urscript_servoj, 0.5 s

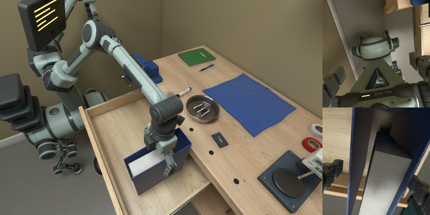R joints 141 28 100 67 29 82 95, 287 -730 916, -9 0 -100, 0 -100 0, 116. L joints 129 10 -68 87 -48 115 -85, 330 -45 1101, 0 0 -100, 0 -100 0, 116. Torso joints 204. Camera 172 -909 1425, 37 54 -76, 85 -53 4
servoj([2.4658, 0.4803, 1.7449, 1.1653, 0.5067, 1.4266, 1.6642]) # right
rq_move(0) # right
servoj([2.2559, 0.1743, -1.1793, 1.5237, -0.8404, 2.0106, -1.4811]) # left
rq_move(0) # left
set_torso([0.204])

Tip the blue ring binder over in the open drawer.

servoj([2.4920, 0.4055, 1.7302, 1.2419, 0.4985, 1.4312, 1.6588]) # right
